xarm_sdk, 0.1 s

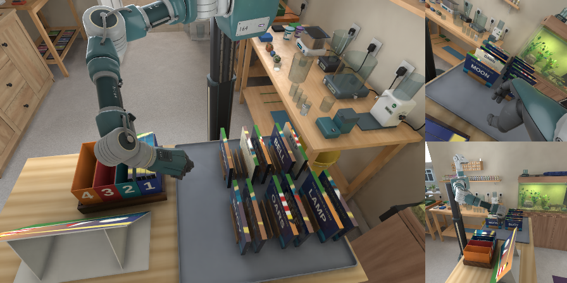R 458 -420 190, -15 6 -99, 21 98 3, 32, tips 15 23 124, 24 70 125, 6 70 125, -10 41 63, -22 39 57. Base. Camera 844 -474 757, -60 27 -76, 40 92 1
arm.set_servo_cartesian([457.7, -419.9, 190.4, 178.2, -9.2, 168.1])
arm.set_gripper_position(283)
arm.move_thumb(15.0, 23.4, 124.3)
arm.move_index(23.9, 70.4, 125.2)
arm.move_middle(6.2, 70.3, 125.4)
arm.move_ring(-9.6, 40.6, 63.3)
arm.move_little(-21.6, 39.0, 57.2)
base.move(0.0, 0.0, 0.0)

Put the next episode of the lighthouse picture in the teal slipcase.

arm.set_servo_cartesian([509.8, -376.2, 189.2, 179.0, -6.0, 166.5])
arm.set_gripper_position(282)
arm.move_thumb(14.5, 23.2, 124.3)
arm.move_index(23.1, 70.0, 125.2)
arm.move_middle(6.2, 70.4, 125.3)
arm.move_ring(-9.6, 40.6, 65.3)
arm.move_little(-21.6, 39.0, 59.0)
base.move(0.0, 0.2, 0.0)
